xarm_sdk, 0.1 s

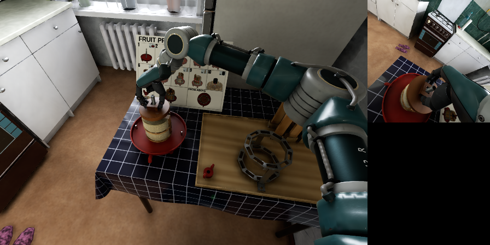R 550 118 196, -8 -4 -100, 17 98 -6, 31, tips 16 23 124, 23 70 126, 7 70 125, -10 43 56, -22 41 51. Base. Camera 132 1 595, 65 2 -76, 4 -100 0
arm.set_servo_cartesian([549.6, 117.7, 196.3, -176.8, -4.4, 170.1])
arm.set_gripper_position(279)
arm.move_thumb(15.7, 23.4, 124.3)
arm.move_index(23.4, 69.9, 125.6)
arm.move_middle(6.8, 69.7, 124.6)
arm.move_ring(-9.8, 43.0, 56.0)
arm.move_little(-22.2, 41.5, 50.7)
base.move(0.0, 0.0, 0.0)

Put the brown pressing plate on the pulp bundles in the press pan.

arm.set_servo_cartesian([549.5, 117.6, 177.3, -176.8, -4.4, 170.1])
arm.set_gripper_position(147)
arm.move_thumb(16.3, 48.5, 116.4)
arm.move_index(22.0, 57.2, 122.3)
arm.move_middle(6.1, 57.3, 120.0)
arm.move_ring(-9.9, 43.2, 55.9)
arm.move_little(-22.0, 41.5, 50.6)
base.move(0.0, -0.1, 0.0)
